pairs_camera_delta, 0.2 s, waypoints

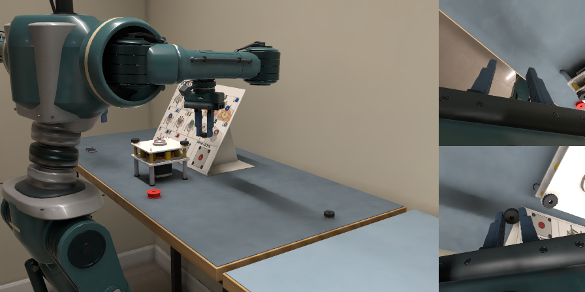R -44 -40 1405, 0 97 24, -91 -10 40, 24. L -412 -95 1593, 0 97 24, 89 11 -44, 50. Base. Camera 455, 0 -97 -24

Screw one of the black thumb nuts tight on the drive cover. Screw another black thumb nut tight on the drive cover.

R: position x=-36 y=-7 z=+24 rotation rx=+0.5 ry=-8.2 rz=-2.0 grip=-12 | L: position x=+0 y=+0 z=+0 | base forward=+0 left=+0 turn_left=+0.0
